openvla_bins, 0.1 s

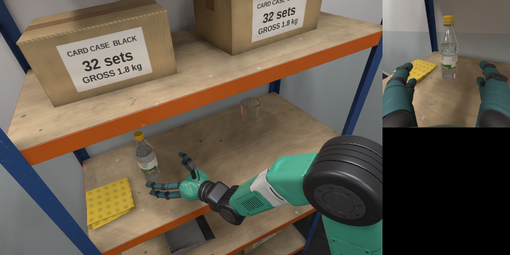R -73 146 765, -74 -19 65, 63 -54 55, 126, tips 18 -74 147, 18 74 147, -18 74 147, -18 -74 147. Camera 691, -12 -77 -62

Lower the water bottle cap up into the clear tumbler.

127 126 130 133 124 134 255 128 128 128 128 128 128 128 128 128 128 128 128
